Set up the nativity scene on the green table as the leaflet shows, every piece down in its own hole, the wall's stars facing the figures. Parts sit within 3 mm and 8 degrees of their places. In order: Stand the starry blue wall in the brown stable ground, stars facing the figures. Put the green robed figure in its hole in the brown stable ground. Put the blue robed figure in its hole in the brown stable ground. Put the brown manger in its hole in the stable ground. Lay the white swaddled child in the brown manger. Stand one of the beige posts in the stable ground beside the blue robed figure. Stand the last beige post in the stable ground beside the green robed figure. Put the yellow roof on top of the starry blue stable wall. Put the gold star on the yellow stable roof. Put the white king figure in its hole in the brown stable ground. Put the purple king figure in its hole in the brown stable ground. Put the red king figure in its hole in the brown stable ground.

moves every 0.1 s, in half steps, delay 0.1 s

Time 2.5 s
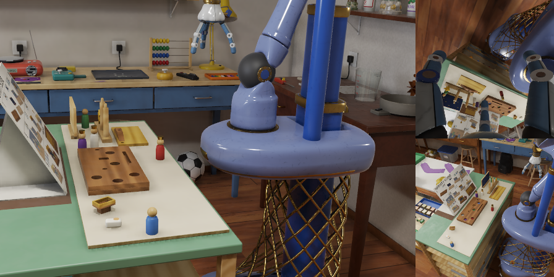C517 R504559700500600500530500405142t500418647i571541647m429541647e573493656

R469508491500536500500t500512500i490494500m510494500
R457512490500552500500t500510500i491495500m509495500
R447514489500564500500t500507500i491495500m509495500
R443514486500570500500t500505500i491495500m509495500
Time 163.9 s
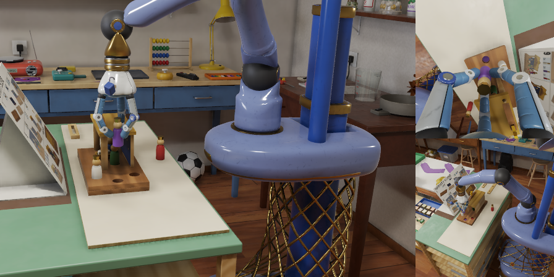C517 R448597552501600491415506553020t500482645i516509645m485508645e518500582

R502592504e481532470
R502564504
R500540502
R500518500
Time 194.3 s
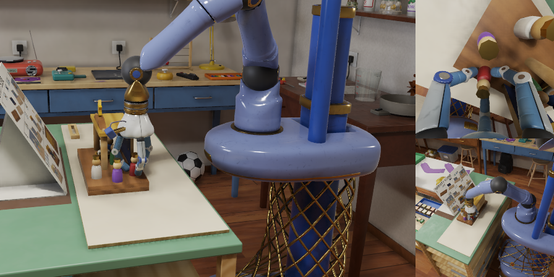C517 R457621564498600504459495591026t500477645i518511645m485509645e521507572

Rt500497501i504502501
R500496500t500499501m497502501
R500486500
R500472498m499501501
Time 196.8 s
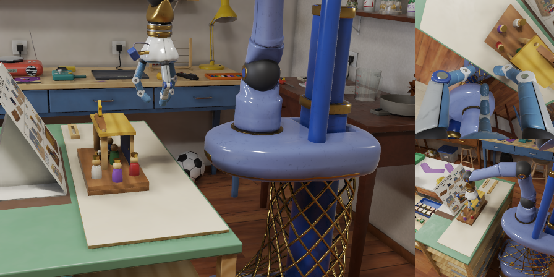C517 R472573559500600500459500591039t500472646i523514646m476514647e540488598

done
